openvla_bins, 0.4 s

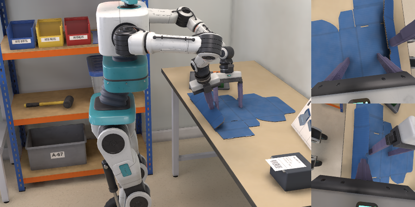R 259 12 2001, 27 71 64, 94 -35 -1, 0. L 355 14 2074, 8 99 15, -98 11 -19, 108. Base. Camera 857, -2 -92 -40

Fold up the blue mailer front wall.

131 134 130 129 128 129 0 128 128 128 128 128 128 217 128 128 128
